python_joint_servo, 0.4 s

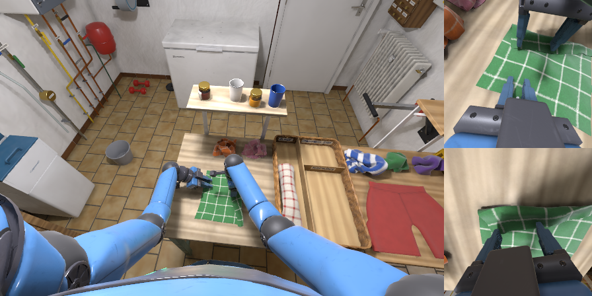R joints -27 23 57 0 -80 102, 509 1 29, 0 0 -100, -97 -26 0, 75. L joints 8 16 53 47 -73 -104, 521 116 20, 12 -70 -71, -98 -17 0, 22. Torso joints 802. Base. Head 6 54. Camera 103 7 918, 58 6 -81, 10 -99 0
right.servo_j([-0.466, 0.402, 0.987, 0.000, -1.392, 1.779])
right.gripper.move(0.075)
left.servo_j([0.133, 0.276, 0.924, 0.828, -1.283, -1.814])
left.gripper.move(0.022)
torso.move(0.802)
base.move(0.000, 0.000, 0.000)
head.move(0.100, 0.946)

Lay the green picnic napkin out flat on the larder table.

right.servo_j([-0.466, 0.406, 0.973, 0.000, -1.382, 1.778])
left.servo_j([0.134, 0.276, 0.925, 0.827, -1.283, -1.814])
